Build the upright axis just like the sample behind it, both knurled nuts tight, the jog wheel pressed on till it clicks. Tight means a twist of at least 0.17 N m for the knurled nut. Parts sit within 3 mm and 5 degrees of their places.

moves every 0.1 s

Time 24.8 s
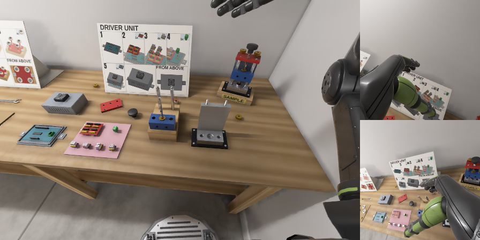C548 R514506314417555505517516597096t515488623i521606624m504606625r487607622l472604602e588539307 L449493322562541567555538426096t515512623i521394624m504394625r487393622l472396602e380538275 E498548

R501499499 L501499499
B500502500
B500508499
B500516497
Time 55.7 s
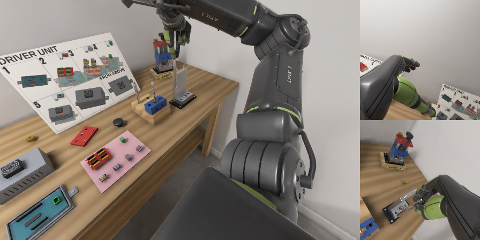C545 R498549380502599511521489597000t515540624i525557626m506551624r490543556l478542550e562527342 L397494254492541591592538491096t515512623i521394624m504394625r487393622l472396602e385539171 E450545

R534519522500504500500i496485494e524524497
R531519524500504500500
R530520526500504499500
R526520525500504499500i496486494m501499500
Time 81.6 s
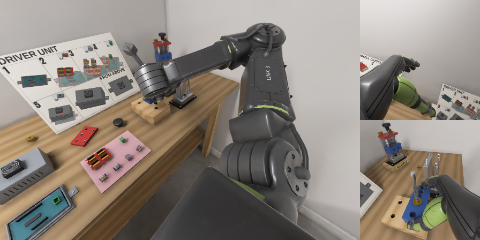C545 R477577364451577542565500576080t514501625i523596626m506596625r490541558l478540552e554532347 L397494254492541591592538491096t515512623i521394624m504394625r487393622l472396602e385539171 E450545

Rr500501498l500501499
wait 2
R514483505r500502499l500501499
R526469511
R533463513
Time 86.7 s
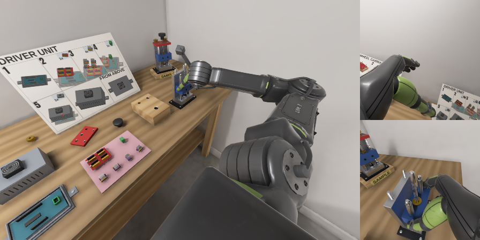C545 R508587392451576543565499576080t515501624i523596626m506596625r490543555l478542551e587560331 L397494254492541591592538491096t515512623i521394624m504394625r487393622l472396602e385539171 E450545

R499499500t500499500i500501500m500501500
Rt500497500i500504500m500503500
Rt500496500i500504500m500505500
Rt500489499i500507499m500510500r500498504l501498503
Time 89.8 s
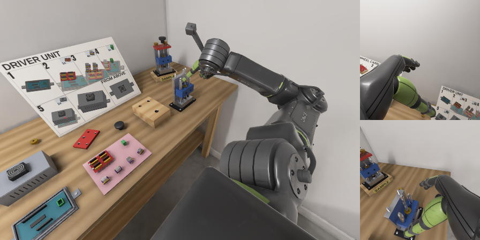C545 R515570386452576543566499576096t515487623i524605624m506607625r490540566l479539559e589566328 L398493254492541591592538491096t515512623i521394624m504394625r487393622l472396602e385539171 E450545

R499473500e499477501 L499473499e500476503
R499476500e500478500 L499476499e500478501
R499479499e500479500 L500479499e500479499
R500477499e500478500 L500478499e500479500
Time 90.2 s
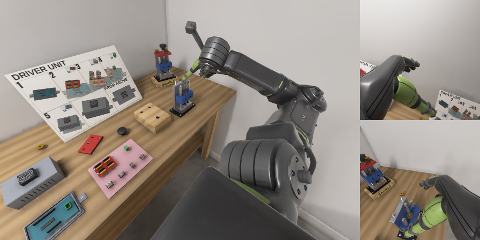C545 R515570386452576543565499576096t515487623i524605624m506607625r490540566l479539559e589566328 L398492254492541591592538491096t515512623i521394624m504394625r487393622l472396602e385539171 E450545

R500478499e500480500 L500480499e500480500
R500480499e500480500 L500480499e500481499
R500481499e500481499 L499481499e500482499
R500480499e500481500 L499481499e500481500
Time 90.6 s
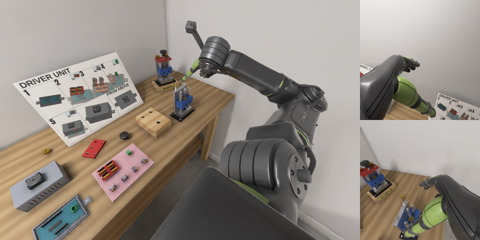C545 R515570386452576543565499576096t515487623i524605624m506607625r490540566l479539559e589565328 L397492254492541591592538491096t515512623i521394624m504394625r487393622l472396602e385539171 E450545

R499478500e500480500 L500480499e500480500
R499480499e500480500 L500480498e500480499
R500480499e501479499 L500480498e500480499
R500482499e502480498 L500483499e500482497
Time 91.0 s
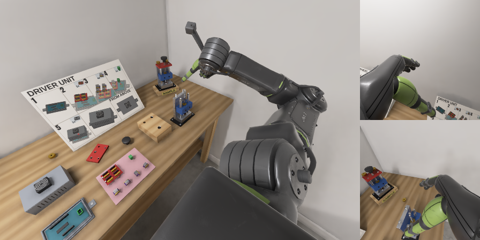C545 R515570386452576543565499576096t515487623i524605624m506607625r490540566l479539559e589566328 L398493254492541591592538491096t515512623i521394624m504394625r487393622l472396602e385539171 E450545

R500488499e501486498 L500488499e500487497
hold
hold
hold
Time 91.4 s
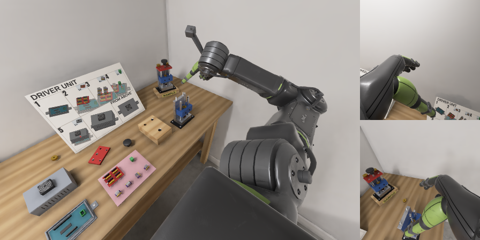C545 R515572386452576543565499576096t515487623i524605624m506607625r490540566l479539559e590565327 L397495254492541591592538491096t515512623i521394624m504394625r487393622l472396602e385539170 E450545

hold
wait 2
E511500
E534500
E562500
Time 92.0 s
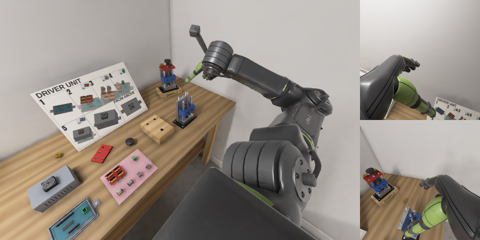C545 R522572385454576545569499573096t515487623i524605624m506607625r490540566l479539559e594565323 L399494258496541591592538487096t515512623i521394624m504394625r487393622l472396602e383539175 E453545

E578500
E573500
E548500
hold
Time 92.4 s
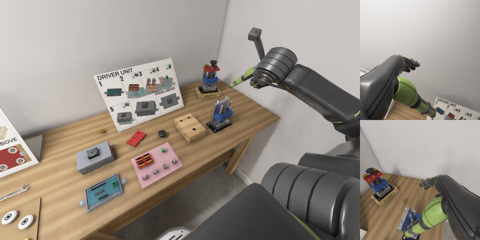C545 R567572372469576556587499549096t515487623i524605624m506607625r490540566l479539559e617565292 L412494287523541588584538461096t515512623i521394624m504394625r487393622l472396602e372539212 E470545

hold
hold
hold
hold
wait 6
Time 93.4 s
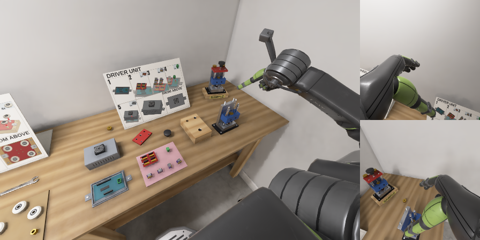C545 R571572370470576557588499547096t515487623i524605624m506607625r490540566l479539559e619565288 L413494289525541588583538458096t515512623i521394624m504394625r487393622l472396602e372539216 E471545

R478506498497497498500
R455514497494494496500
R444517497493494495500
R444517497493494495500
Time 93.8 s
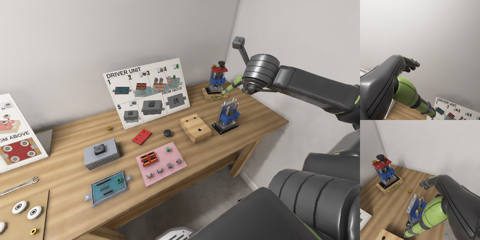C545 R553578369471582549585499553096t515487623i524605624m506607625r490540566l479539559e615555299 L413494289525541588583538458096t515512623i521394624m504394625r487393622l472396602e372539216 E471545

R445517496493493495500
R447517496493493495500
R447517496493493495500e456468538
R447517496493493496500e453472534
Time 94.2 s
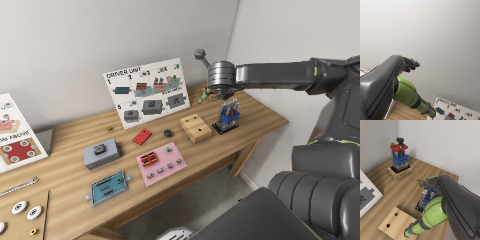C545 R530586367473589537579498561096t515487623i524605624m506607625r490540566l479539559e599539316 L413494289525541588583538458096t515512623i521394624m504394625r487393622l472396602e372539216 E471545

R447518496494494496500
R448519496494494495500
R447521496493493494500
R448523496494493494500
